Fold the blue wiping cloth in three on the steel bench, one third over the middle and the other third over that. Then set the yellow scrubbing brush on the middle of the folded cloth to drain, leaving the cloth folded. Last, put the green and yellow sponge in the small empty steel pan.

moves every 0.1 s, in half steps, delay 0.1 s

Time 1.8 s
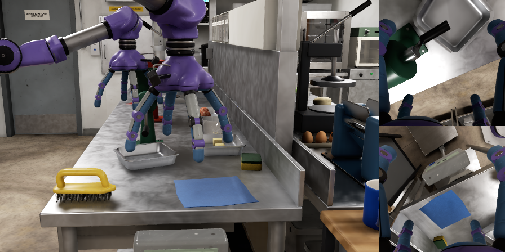C513 R496559459500600500467500595195t500390679i609500679m500609679r391500679 L449560597500600500532500405195t500610679i610500679m500390679r390500679

hold
Ri503500499r497500499
Ri513500494r487500494
Ri523500489r477500489
Ri526500486r474500486
Ri521500486r479500486
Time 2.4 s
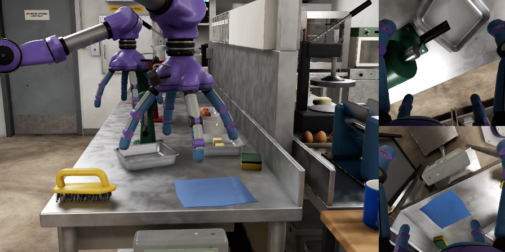C513 R496559459500600500467500595195t500390679i627500671m500609679r373500671 L449560597500600500532500405195t500610679i610500679m500390679r390500679

Ri513500489r487500489
Ri505500496r495500496
Ri507500494r493500494
Rt500501500m500499500
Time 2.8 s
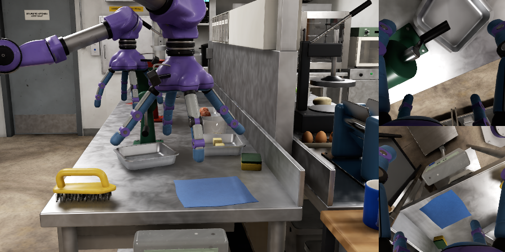C513 R496559459500600500467500595195t500390679i640500663m500609679r360500663 L449560597500600500532500405195t500610679i610500679m500390679r390500679

R503506512507498501500t500512500i504500496m500488500r496500496 L500500500499500498500
R510516526519494502500t500512500 L501500497496502497500
R515522537525492501500t500510499m500490499 L501500497496502495500
R517522541528494502500t500506500m500490500 L501500497494502492500
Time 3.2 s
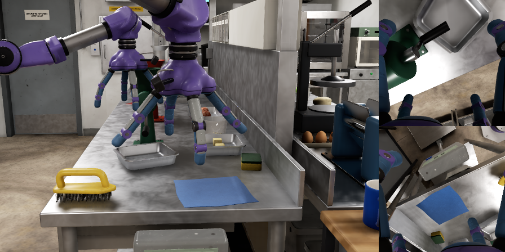C513 R498561463499600508465492593176t500402679i643500661m500598679r357500661 L449560597501600499532498405195t500610679i610500679m500390679r390500679

R518518542529494500500t500505500m500489500 L500500496493502490500
R521518543530494499500t500505500m500488500 L500500496490504489500
R523514544534496497500t500507500m500489500 L499496494489504487500
R526512545533500495500t500508500m500489500 L495496494489504485500
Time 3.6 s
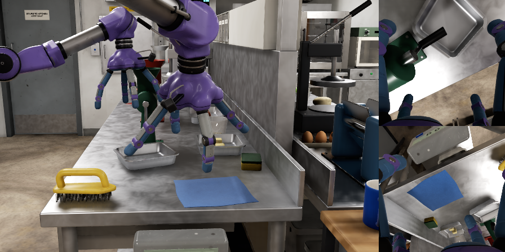C513 R502565473498596529461473588156t500409679i642500662m500585679r358500662 L449560596509599493529490405195t500610679i610500679m500390679r390500679

R530508543534502493500t500508500m500488500 L491494491487506482500
R532506544535502490500t500508500m500488500 L489494492485508478500
R535502545537504489500t500508500m500488500 L482492491486510476500
R537498545538506486500t500508500m500488500 L475488490487512473500
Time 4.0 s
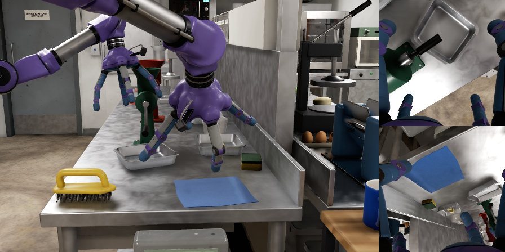C513 R508567483503586551459454579131t500420679i641500662m500570679r359500662 L448558594523596483522478405195t500610679i610500679m500390679r390500679

R539494541539508484500t500508500m500488500 L464484490490512469500
R539492541539512484500t500508500m500488500 L455482488492512470500
R540488538538516482500t500511500m500488500 L446484488495512471500
R540484537538518482500t500512500m500487500 L438486490499510474500
